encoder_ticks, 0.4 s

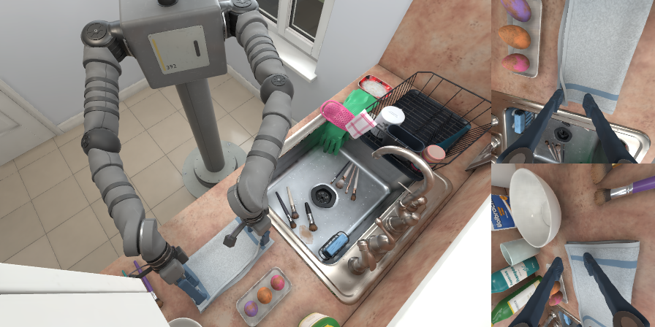R joints 75 12 -56 42 -142 73 67, 842 -117 968, 53 26 -81, -73 -35 -59, 44. L joints 89 6 -89 41 -132 103 -60, 736 98 962, 16 8 -98, -89 -43 -17, 43. Camera 885 35 1745, -45 10 -89, 26 96 -2
2901,2183,1409,2530,438,2884,2810,44,3061,2113,1034,2516,546,3214,1364,43

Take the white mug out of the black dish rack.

2930,2294,1389,2773,406,3031,2888,70,3131,2252,1042,2755,529,3342,1430,53
